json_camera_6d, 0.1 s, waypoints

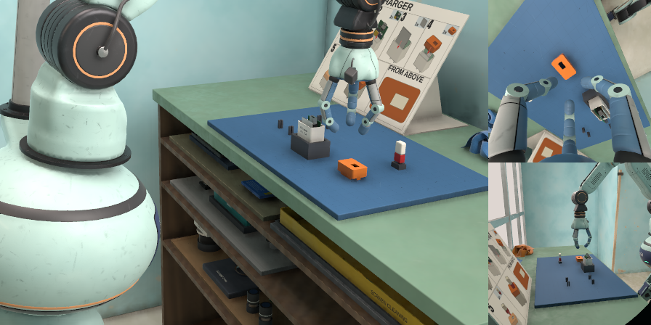R 198 -73 1405, -3 93 36, -75 -26 61, 43, tips 0 -30 147, 25 15 147, -26 14 146. Base. Camera 545, 2 -93 -36
{"arm": {"position": [0.198, -0.073, 1.405], "rotation": [-0.662, 0.256, -0.704, -0.749, -0.258, 0.610], "gripper": 0.043, "thumb": [0.000, -0.030, 0.147], "index": [0.025, 0.015, 0.147], "middle": [-0.026, 0.014, 0.146]}, "base": [0.000, 0.000, 0.000]}

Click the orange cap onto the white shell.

{"arm": {"position": [0.208, -0.050, 1.398], "rotation": [-0.780, 0.210, -0.589, -0.625, -0.300, 0.721], "gripper": 0.050, "thumb": [0.000, -0.034, 0.147], "index": [0.029, 0.016, 0.147], "middle": [-0.028, 0.016, 0.146]}, "base": [0.000, 0.000, 0.000]}
